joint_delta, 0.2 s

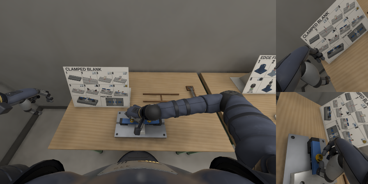R joints 61 31 -101 121 27 -54 51, 355 28 83, -1 2 -100, 55 83 1, 7, tips 16 31 106, 18 62 109, 7 44 72, -10 41 63, -22 41 57. L joints 99 116 -99 132 82 -55 8, 352 429 272, 0 0 -100, -98 18 0, 49, tips 15 -15 124, 24 -78 125, 6 -79 125, -10 -40 66, -21 -39 60. Torso joints 838. Base. Camera 125 -2 680, 59 -1 -80, -1 -100 0

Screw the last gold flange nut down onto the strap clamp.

R499499500501499499501502t495500500i507501500m500500500r500500500l500500500 L500498500500499500502501t500500500i500500500m500500500r500500499l500500500 B500500500
